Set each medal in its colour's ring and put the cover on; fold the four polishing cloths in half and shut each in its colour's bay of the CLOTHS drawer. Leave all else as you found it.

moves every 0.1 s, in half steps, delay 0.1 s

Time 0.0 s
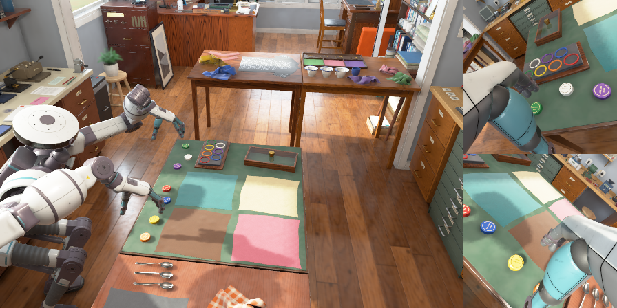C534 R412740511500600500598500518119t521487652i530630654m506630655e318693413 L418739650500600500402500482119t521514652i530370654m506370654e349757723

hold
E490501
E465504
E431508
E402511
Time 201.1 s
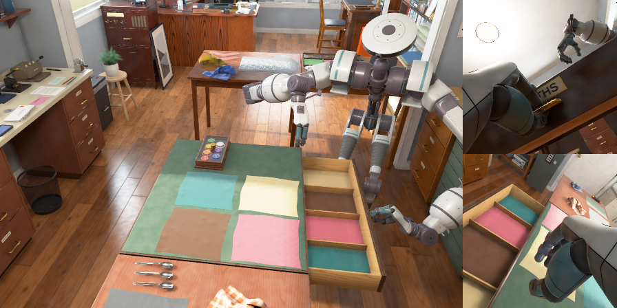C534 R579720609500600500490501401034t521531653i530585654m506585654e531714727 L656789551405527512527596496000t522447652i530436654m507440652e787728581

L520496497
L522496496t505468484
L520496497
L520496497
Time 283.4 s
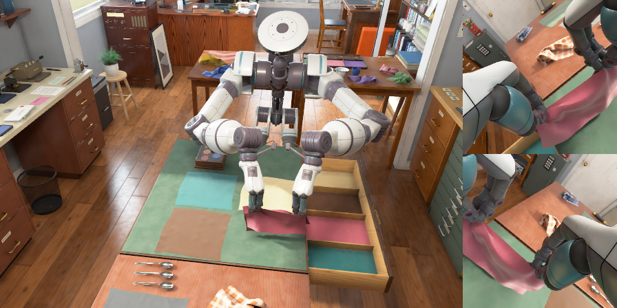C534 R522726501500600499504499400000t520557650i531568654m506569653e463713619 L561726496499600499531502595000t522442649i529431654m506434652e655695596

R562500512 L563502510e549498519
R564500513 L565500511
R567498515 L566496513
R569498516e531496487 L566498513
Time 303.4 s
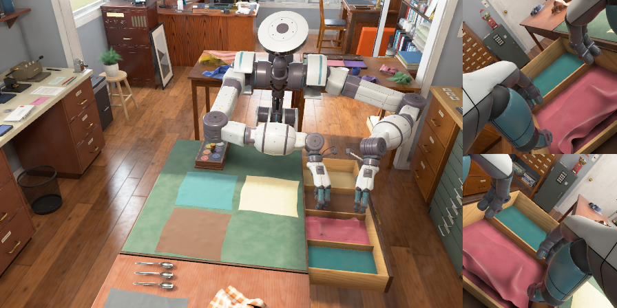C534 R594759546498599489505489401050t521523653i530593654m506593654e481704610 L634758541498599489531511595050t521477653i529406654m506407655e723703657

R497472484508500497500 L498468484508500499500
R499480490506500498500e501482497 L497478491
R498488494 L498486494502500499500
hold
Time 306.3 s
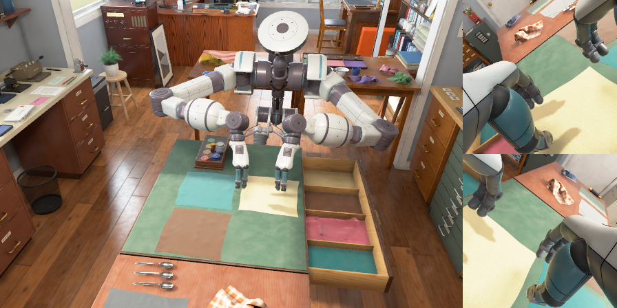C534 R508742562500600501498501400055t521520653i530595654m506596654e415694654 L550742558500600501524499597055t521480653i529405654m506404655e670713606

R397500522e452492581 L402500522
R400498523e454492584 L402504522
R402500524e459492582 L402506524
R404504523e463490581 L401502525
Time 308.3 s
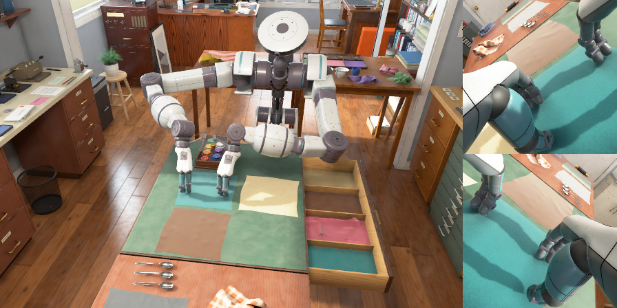C534 R449759576500600501497501400055t521520653i530595654m506596654e394693702 L492759569500600501524499597055t521480653i529405654m506404655e613722596

L500500500
hold
hold
R499504498 L500504500
R499508498 L500510500
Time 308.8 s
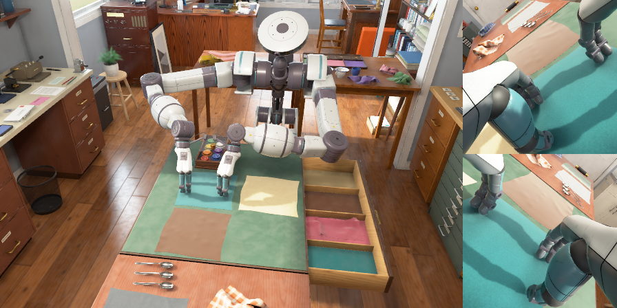C534 R449759576500600501497501400055t521520653i530595654m506596654e394693702 L492759569500600501524499597055t521480653i529405654m506404655e613722596

R502508499 L500510500
R502506499 L500506500
R502506499 L500504500
R500506500
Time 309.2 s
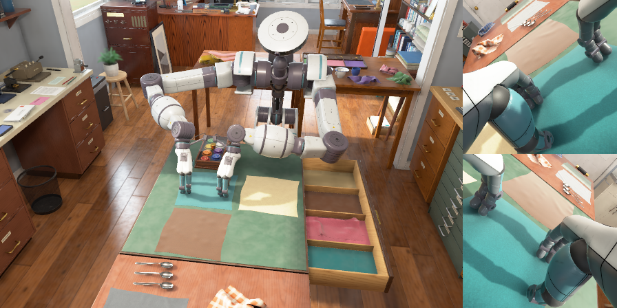C534 R449761575500600501497501400055t521520653i530595654m506595654e394693702 L492761569500600501524499597055t521480653i529405654m506404654e613723596

L500504500
Ri500501500
hold
Li501500500
hold
R500506500i499501501m500501501 L500506500
R501508502t500502500i500499500m500499500 Lt500498500i500501500m500502500
R501508504t500504500 L501508502t500497500m500501500
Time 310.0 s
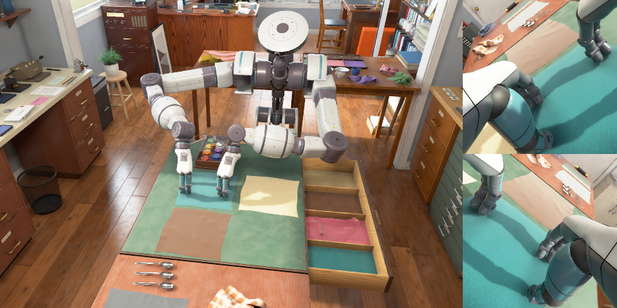C534 R450761575500600501497501400055t521520653i530595655m505595654e394693702 L492761569500600500524500597056t521480653i530404654m506404654e614723596

R500508506t501512499i500493499m500496499 L499508504t501488499i499507500m500504500
R503506509t502522496i500485498m501492499 L500508506t502475495i499516497m500509498
R503506509t503533491i500476495m501487497 L501508508t503462490i499526495m501514497
R501506508t503532490i500475494m501487497 L501508510t503468490i500527494m500513497
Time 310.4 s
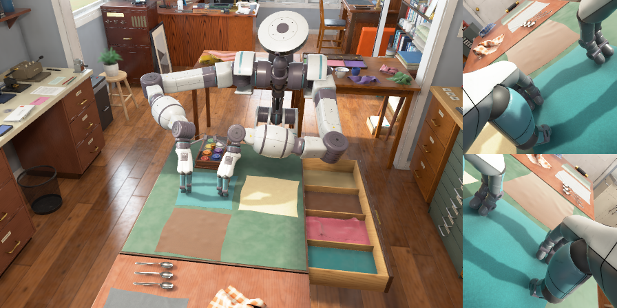C534 R450761576500600500497500400032t522536651i530588654m506590653e394693703 L492761570499600500524500597032t522463651i529411654m506410653e614723596

R500504506t502521493i500483495m500489497 L501504510t502479493i500519495m500511498
R502500506t500504500i500494500m500493500 L501502508t501492498m500509499
R502500506t497476508i500512505m499506504 L501502508t501497500i500508498m500506500
R502500506t497477507i500512504m499504504 L501502508t500500501i500508499
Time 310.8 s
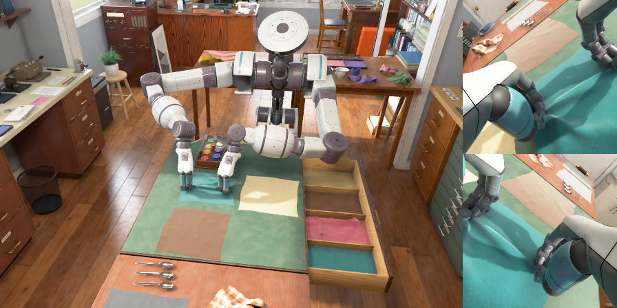C534 R450761578500600501497501400000t524555646i530573651m506578651e394693703 L492761572500600501524500597000t523443646i530426651m506423651e614724596

R500502506t499493504i500503502m500501502 L499502509t500502502i500507499m500502501
R501504504t501514497i500495499m500495499 L498504507t500503502i500505499
R501506504t503526492i500487496m501492497 L499504504t500500501i500505499m500503500
R503506508t503529488i499481493m500490496 L499504504t500497500i500504500m500503500
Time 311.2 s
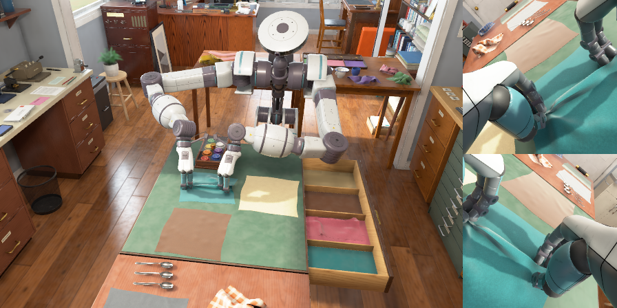C534 R451761579500600501497501400010t522547651i530577654m506579653e394693704 L492761573500600501524499597000t523447648i530430651m506425652e614724597

R501504508t502516494i499488496m500494498 L498502507t501493498i500506499m500504500
R501502508t503521491i499483494m500493498 L499500509t502482492i499513495m500507498
R499502509t503521490 L501502508t503480491i499516494m500508497
R499504509t503522489i500480492m500494498 L501502508t503479490i499517493m500507497
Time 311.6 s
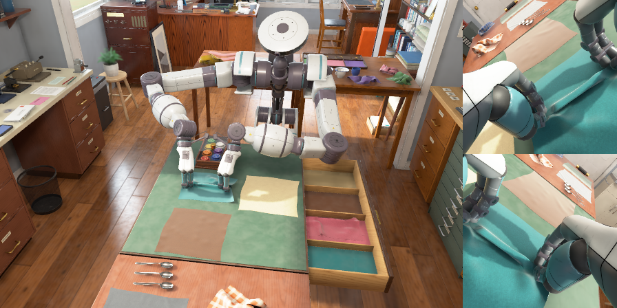C534 R451761580500600501497501400000t522556649i529574653m506572651e394693705 L492761574500600501524499597000t522444648i529431652m506431651e614725597

R499504509t503523489i500479492m500495498 L503500508t504480491i500518493
R501504508m500495499 L501502508t504479490i500519492m501504499
R500504506i500478492 L500502506i501520492m501504499
R499504504t503523489m501495499 Lt504479490m501505499
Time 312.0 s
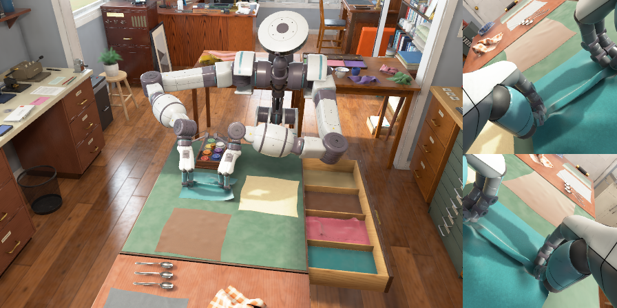C534 R451761582500600501497501400000t522556649i529575653m506569651e393693707 L493761576500600501524499597000t521442648i528431653m506434650e614725597

Rt504524488i500477491m501495498 L501502502i500521491
Ri500477491m501495498 Lt504478489m500505498
Rt504525488m500494498 Lt504477489i497520491m500505498
Lt504477489i499521491m500505498
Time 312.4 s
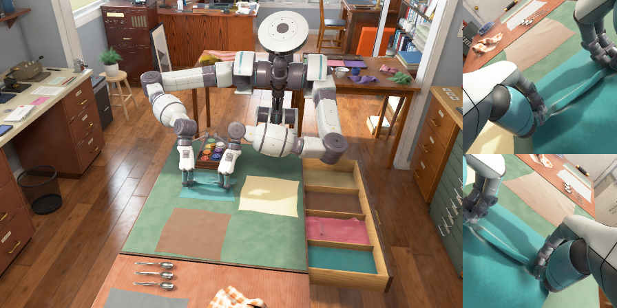C534 R451761582500600501497501400000t522556649i528574653m506569651e393693707 L493761576500600501524499597000t521442648i530432653m507436651e614725597

Ri501476491
Rt504526487 Lm500506498
Rm501494497 Lt504476488i497521490
R501500502i499475490 L498498501i497521490
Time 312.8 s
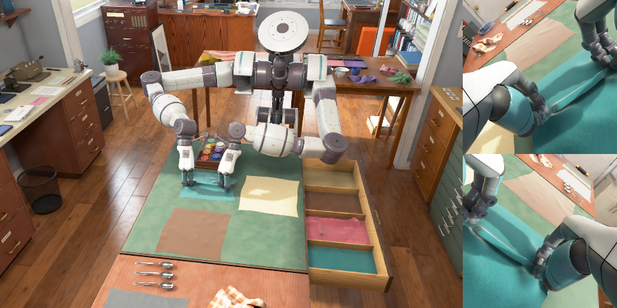C534 R451761582500600501497501400000t523556650i531574654m506567651e393693707 L493761576500600501524499597000t522442649i532433653m506436651e614725597

R503494501 L499492498i499522490
R501488502m500495498 L501486497m501506497e501488496
R501484502t503526487 L501482497e500484494
R501484502m500495498e500490500 L500482500
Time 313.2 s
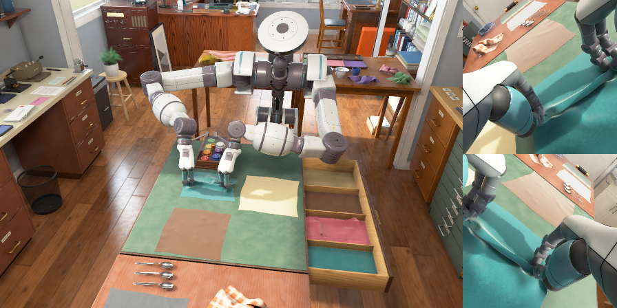C534 R451759582500600501497501400000t524557650i533573654m506566651e393692707 L493759576500600501524499597000t519443649i525431654m506437652e614724596

R500486500t503527487e499486498 L498484501t502509504i505499501m500496503
R500486500m501495498e500494500 L498484501t502506504i505502501m499500503
R500488500e500498500 L500488500t501505504i504503501
R498490501i495475489 Lt500500502i501505500m500504501
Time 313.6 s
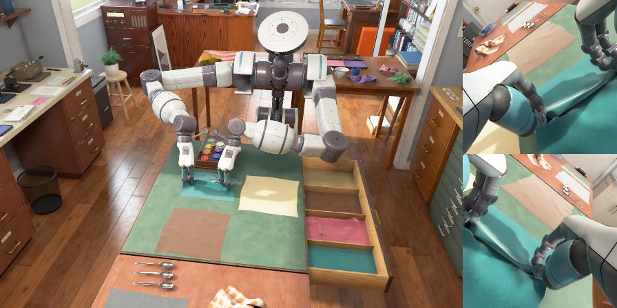C534 R451756583500600501498501400000t524557650i534573655m506566651e393691708 L493756576500600501524499597000t521448652i529431655m506435655e613722596

Rm500494497 Lt500497501i500506500m500504500
Rt503527486i497474489 Lt501495499i500505499m500501499
Lt503475490i499517493m501509495
Lt505461481i498526487m501514492
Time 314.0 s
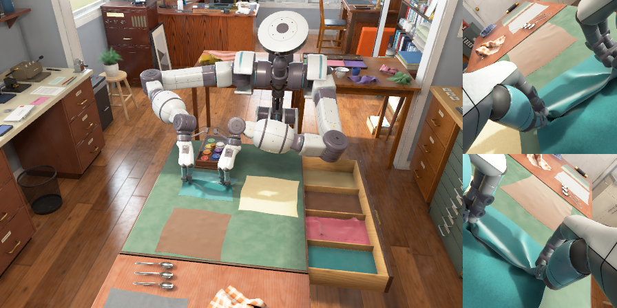C534 R451755583500600501497501400000t521557650i524574654m505565651e393690708 L493755576500600501524499597000t521448654i530434656m506437655e613721595

Lt506461481i498527487m501514493
Lt506463481
hold
hold
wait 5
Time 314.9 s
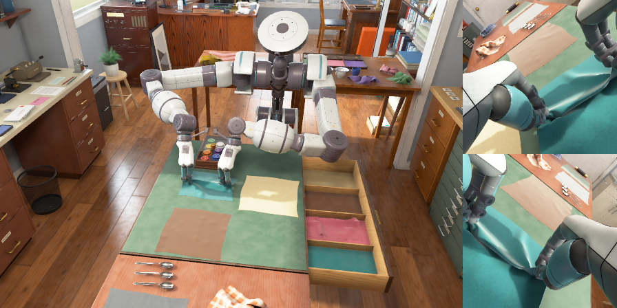C534 R451755583500600501497501400000t522557650i525574654m506565651e393690708 L493755576500600501524499597000t520443652i531434655m504443653e613721595

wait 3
L499496498498500501500t506466482
L501494496496500499500t504480491i498514494m502499499
L500496494t502513500i500487500m500477503
L499498492t502533502i500472500m500458503
L499500492t501542501i501470500m500464502
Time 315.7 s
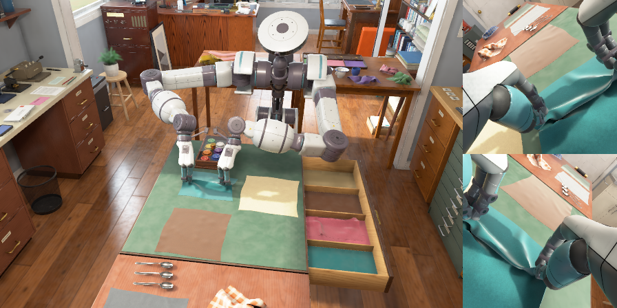C534 R451755583500600501497501400000t522557650i525574654m506565651e393690708 L493754575500600499524501597000t521446652i530430655m505431654e613721595

L500500494t499534501i499475500m501480500
Lt499518499i499486499m501489499
hold
L500502500
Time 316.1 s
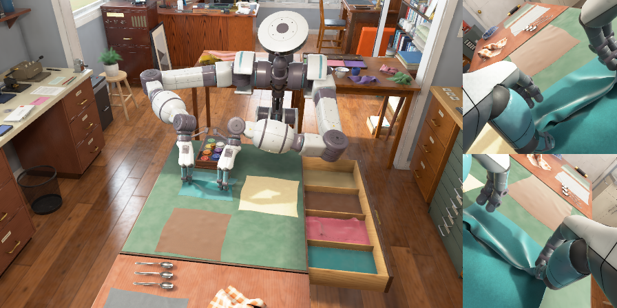C534 R451755583500600501497501400000t522557650i525574654m506565651e393690708 L492754574500600499524501597066t521486653i530399655m505400655e613720595

hold
L500506500
L500510500
L498514501
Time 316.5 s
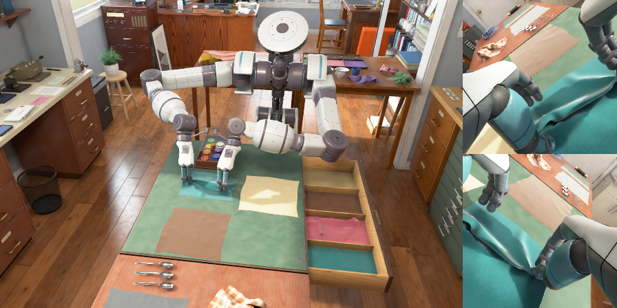C534 R451755583500600501497501400000t522557650i525574654m506565651e393690708 L492755574500600499524501597070t521487653i530397655m505396655e613721595

L497516499
L500516500
L502516499
L502514499
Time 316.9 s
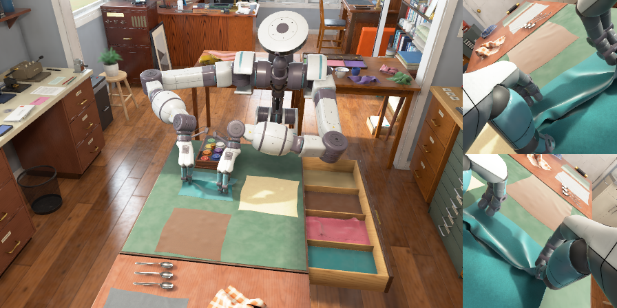C534 R451755583500600501497501400000t522557650i525574654m506565651e393690708 L492758574500600499524501597070t521487653i530397655m505396655e613723596

L502514499
L500512500
L500508500i500499500
L500506500t500504500i500496500m500496500
